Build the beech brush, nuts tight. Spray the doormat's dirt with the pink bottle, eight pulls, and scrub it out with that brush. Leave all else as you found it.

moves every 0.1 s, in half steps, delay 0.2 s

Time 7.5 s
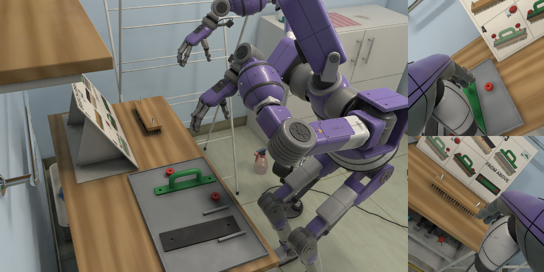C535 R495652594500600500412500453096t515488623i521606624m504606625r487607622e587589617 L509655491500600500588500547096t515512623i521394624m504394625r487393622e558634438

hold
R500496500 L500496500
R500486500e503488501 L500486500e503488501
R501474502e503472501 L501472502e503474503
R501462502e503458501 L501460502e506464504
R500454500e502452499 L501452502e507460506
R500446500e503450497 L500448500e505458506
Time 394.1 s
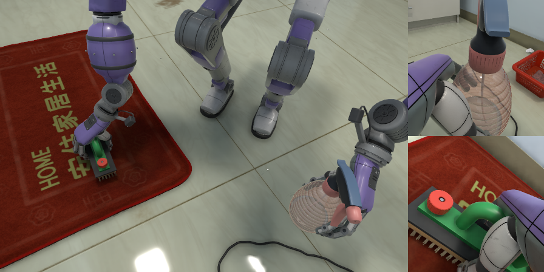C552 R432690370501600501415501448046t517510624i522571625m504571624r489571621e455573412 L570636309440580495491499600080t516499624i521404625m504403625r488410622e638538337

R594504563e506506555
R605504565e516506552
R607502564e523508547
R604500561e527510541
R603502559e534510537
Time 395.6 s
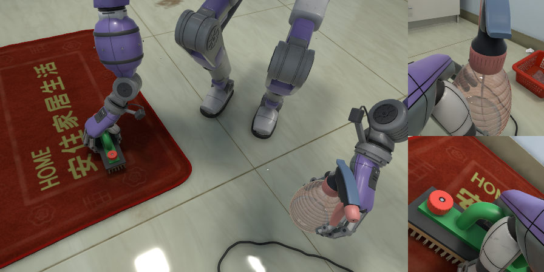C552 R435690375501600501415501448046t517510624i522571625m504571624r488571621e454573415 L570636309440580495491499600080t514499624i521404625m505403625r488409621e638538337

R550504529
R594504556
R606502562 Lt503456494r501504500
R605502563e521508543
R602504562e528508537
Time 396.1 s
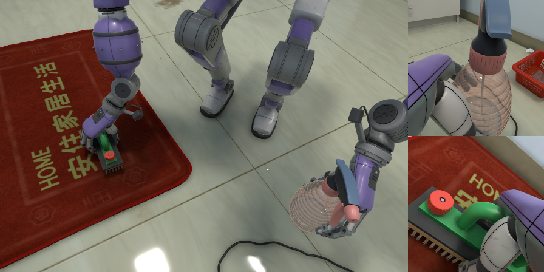C552 R441690379500600501414500448046t516511624i522572625m504572624r488572621e455573418 L570636309440580495491499600080t514499624i521404625m505403625r488409621e638538336

R604504561e535510532
R591504553e535510526
R524504515e511506507
R452504470e483500483 Lt504456494i498530500m499515500r500503500
R406504444e468494462
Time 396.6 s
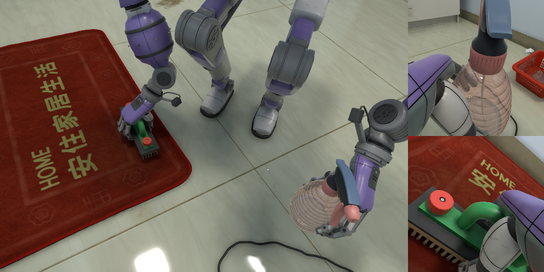C552 R464690392500600501414500448046t516511624i522572625m504572624r488572621e462575427 L570636309440580495491499600080t514500624i521404625m505403625r488409621e638538337

R395502437e470494456
R394502439e475496454 Lt503456493r501501500
R397502441e484500448
R392502438e492502439
R411502446e500504441 Lm501515499r501503500
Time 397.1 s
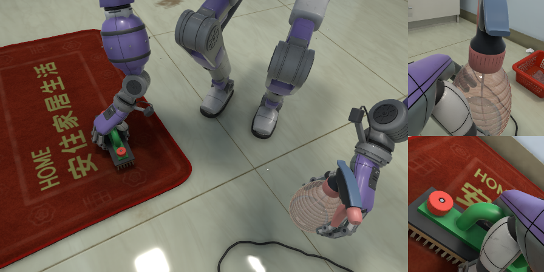C552 R440690378501600501414501448046t516510624i522571625m504571624r488572621e455573418 L570636309440580495491499600080t516499624i520404625m503403625r488409621e638538337

R476502485
R548500528
R594502556
R605502563
R601502560 Lt501456493i500531500r500502500
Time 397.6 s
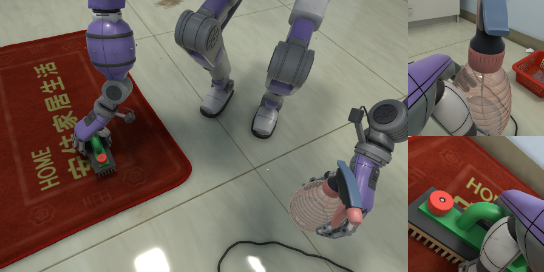C552 R436690376500600501414501448046t516511624i522572625m504572624r488572621e454573414 L570636309440580495491499600080t516499624i520404625m504403625r488409621e638538336

R601504560e529510534
R604504561e535512532
R591502553e533510527
R524502515e508504506
R452502470e481498481
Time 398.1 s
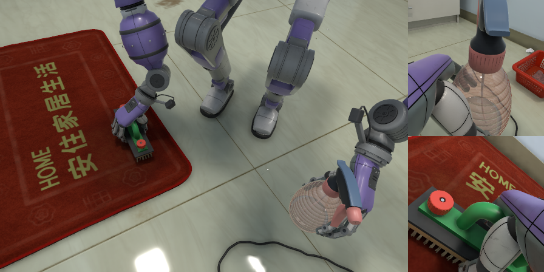C552 R461690391500600501414500448046t516511624i522572625m504572624r488572621e460575426 L570636309440580495491499600080t516499624i520404625m504403625r488409621e638538337

R404502444e465492466
R392502438e467492459
R392502438e472494450
R394502439
R395502437 Lt500456493
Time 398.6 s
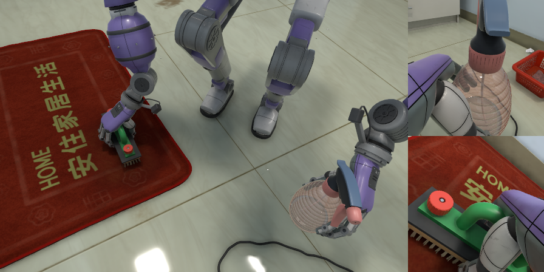C552 R445690381501600501414501448046t516511624i522571625m504571624r488572621e456573420 L570636309440580495491499600080t516499624i520404625m504403625r488409621e638538337

R411502446
R476502485
R548502528
R592504553
R606506561e518508545
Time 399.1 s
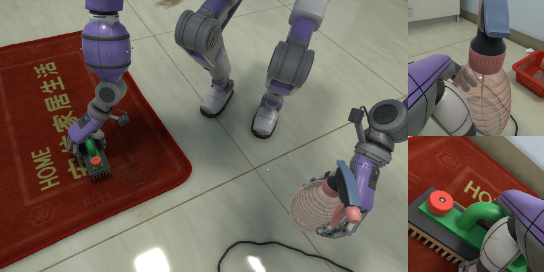C552 R433690374500600501414501448046t516511624i522572625m504572624r488572621e454573414 L570636309440580495491499600080t514499624i521404625m504403625r488409621e638538336

R604504561
R602504562
R603504564
R597504559t503544488i498475492r500494499
R564504539
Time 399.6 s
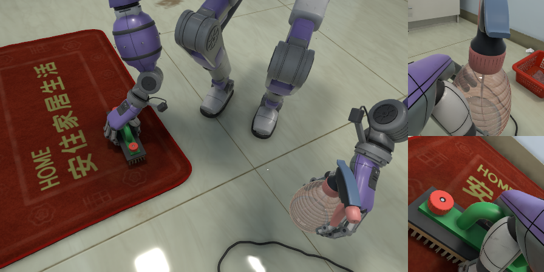C552 R459690389500600501414500448046t516511624i522572625m504572624r488572621e460575426 L570636309440580495491499600080t514499624i521404625m504403625r488409621e638538337

hold
hold
R508504504
R502504499
R467504480e485500480
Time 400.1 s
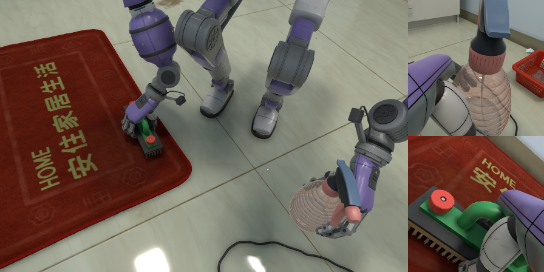C552 R466690394500600501414500448046t516512624i521572625m504572624r488572621e463575429 L570636309440580495491499600080t514499624i521404625m504403625r488409621e638538337

R430504457 Lt503456493r500504501
R396504439
R396504439
R394504438 Lr500506500
R394504439
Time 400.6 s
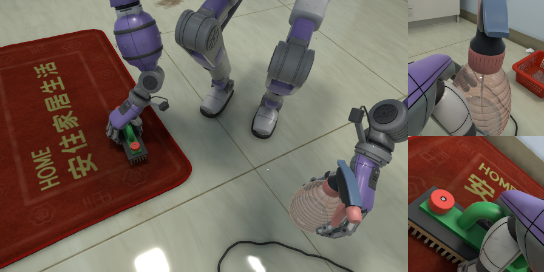C552 R450690384501600501414501448046t517511624i520571625m504571624r488571621e457574423 L570636309440580495491499600080t515499624i520404625m504403625r488409622e638538337

R392504438
R407502446 Lr500502500
R474502486e500504475
R547502530t500545488m500489497r500495499e499502522
R594504556e507504551
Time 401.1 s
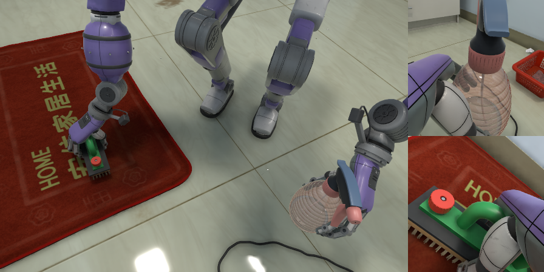C552 R429690371501600501414501448046t517511624i520571625m504571624r488571621e455573413 L570636309440580495491499600080t515499624i520404625m504403625r487409622e638538337

R604504561e516506552 Lr501504500
R606502562e522510545
R604502561e528510539
R604504561e535512534
R591504553
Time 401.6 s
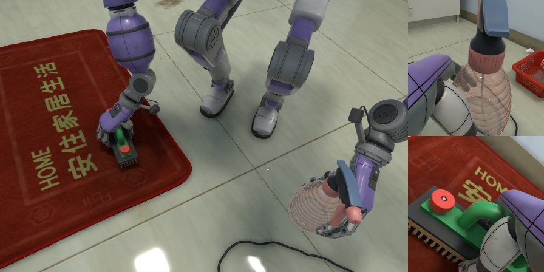C552 R451690385500600501414500448046t516512624i520572625m503572624r488572621e457574422 L570636309440580495491499600080t515499624i520404625m504403625r488409622e638538336

R526502514t500543488m501487496r501493498
R454502472
R407502446
R392502440
R397502441
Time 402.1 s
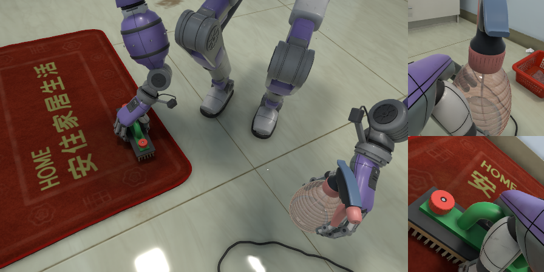C552 R458690388500600501414501448046t516511624i520572625m504571624r488571621e461575426 L570636309440580495491499600080t515499624i520404625m504403625r488409622e638538337

R394502438e480496443
R393502436e490500434
R409502445e501502436
R476502485e502502480
R547502530r500495499
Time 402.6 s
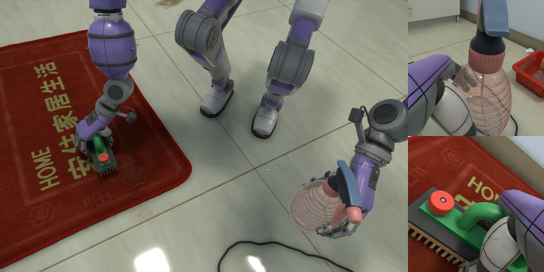C552 R432690373501600501414501448046t515510624i520571625m504571624r488571621e455573415 L570636309440580495491499600080t515499624i520404625m504403625r488409622e638538337

R592504557
R604504561
R604504561 Lt501456493m501515499r500503500
R605504563e528510539
R605504565e533510535
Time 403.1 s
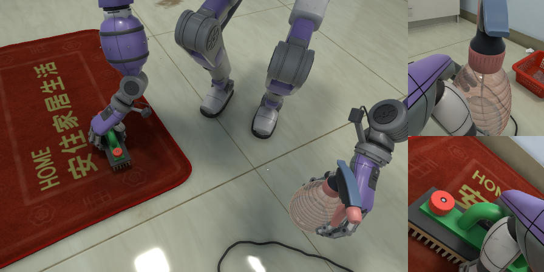C552 R448690383500600501414500448046t515511624i520572625m504571624r488572621e457574422 L570636309440580495491499600080t515499624i520404625m504403625r488409622e638538337

R594504556e535512528
R526506514e512504504
R456506471e487500481
R409504445t503545488r500494499e470496464
R394504438i500477493e470494456
